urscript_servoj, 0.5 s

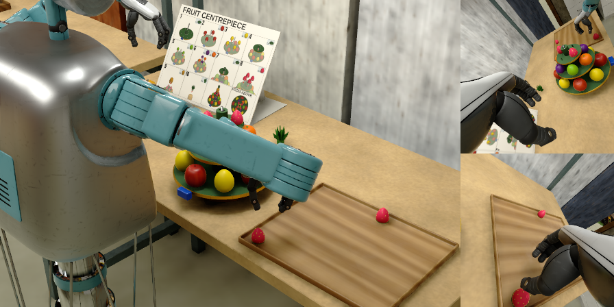R joints 57 60 -89 135 24 -101 122, 354 -291 948, 0 1 -100, 70 -72 0, 42, tips 15 18 124, 21 75 125, 4 75 125. L joints 65 54 -36 107 90 -87 -13, 459 239 1185, 0 0 -100, -53 85 0, 55, tips 15 -12 124, 21 -81 125, 4 -82 125. Torso joints 403. Base. Camera -697 -1176 1897, 62 60 -51, 69 -73 -2
servoj([0.9960, 1.0504, -1.5457, 2.3495, 0.4225, -1.7706, 2.1239]) # right
rq_move(144) # right
set_thumb([0.015, 0.018, 0.124]) # right
set_index([0.021, 0.075, 0.125]) # right
set_middle([0.004, 0.075, 0.125]) # right
servoj([1.1329, 0.9360, -0.6261, 1.8643, 1.5727, -1.5195, -0.2254]) # left
rq_move(108) # left
set_thumb([0.015, -0.012, 0.124]) # left
set_index([0.021, -0.081, 0.125]) # left
set_middle([0.004, -0.082, 0.125]) # left
set_torso([0.403])
set_base([0.000, 0.000, 0.0000])

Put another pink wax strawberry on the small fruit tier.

servoj([0.8670, 1.0339, -1.6003, 2.3696, 0.3061, -1.8214, 2.2688]) # right
rq_move(143) # right
set_middle([0.004, -0.081, 0.125]) # left
